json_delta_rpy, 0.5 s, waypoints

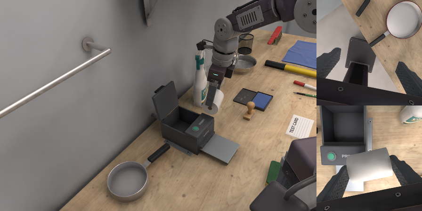R 338 -615 189, 13 -8 -99, -53 -85 0, 80. L 407 -20 420, 0 0 -100, 0 -100 0, 110. Camera 547 62 740, -1 -77 -64, -99 10 -11

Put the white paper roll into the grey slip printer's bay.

{"right": {"position": {"x": 100.1, "y": -2.8, "z": -4.4}, "rotation": {"roll": -3.0, "pitch": -5.0, "yaw": -11.9}, "grip": 0.67}, "left": {"position": {"x": 0.3, "y": 0.6, "z": -0.1}, "rotation": {"roll": 0.0, "pitch": 0.1, "yaw": 0.0}}}
